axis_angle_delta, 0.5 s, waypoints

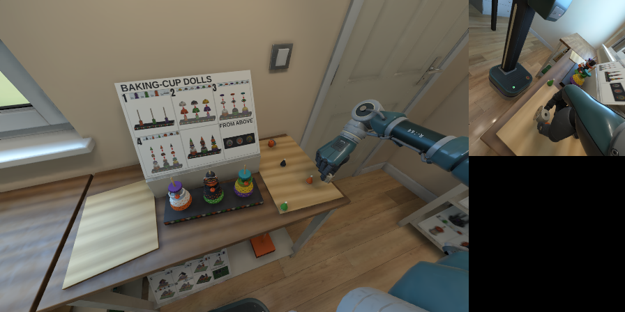R 392 -427 852, -6 -2 -100, -24 97 0, 13, tips 15 26 124, 15 65 126, 7 44 67, -10 42 59, -21 41 54. Base. Head -14 43. Camera 132 -26 1279, 71 -18 -68, -25 -97 0

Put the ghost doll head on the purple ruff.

position: 2.7 16.1 10.1; rotation: -0.09 0.09 -0.99 6.0; gripper: 0.0; thumb: 0.0 0.5 -0.1; index: 0.0 -0.5 -0.1; middle: 0.0 0.0 0.0; ring: 0.0 -0.1 0.0; little: 0.0 0.0 0.0
base: 0.0 0.0 0.0
